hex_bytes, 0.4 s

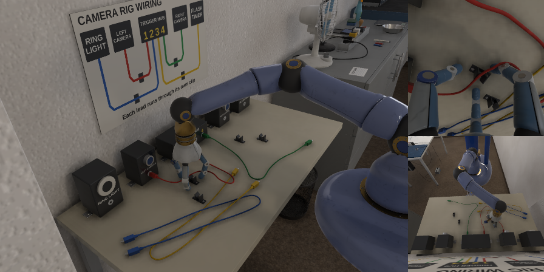R -77 659 778, 0 100 0, 79 0 -61, 59, tips 0 -37 147, 33 19 147, -33 19 147. Base. Camera 1456, -2 54 84, 100 5 0

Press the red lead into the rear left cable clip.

8078277F880080080094E800800800800800800800800800800800800
